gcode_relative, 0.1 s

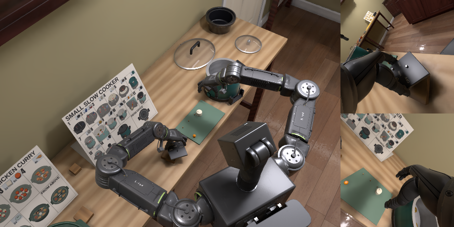R 562 -199 200, 0 0 -100, 87 50 0, 70, tips 13 -2 104, 20 81 105, 6 81 106, -9 34 55, -19 34 49. L 463 29 62, 6 -1 -100, 18 98 0, 76, tips 12 5 105, 20 -84 105, 6 -83 105, -8 -33 50, -18 -33 45. Base. Camera -250 439 1399, 53 -29 -80, -48 -88 0

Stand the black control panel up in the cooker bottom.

T1 G91 G1 X0.0 Y0.0 Z0.0 A0.0 B0.0 C0.0 S70.6
T2 G91 G1 X-8.7 Y-15.3 Z7.4 A-0.8 B-3.9 C-0.4 S60.7
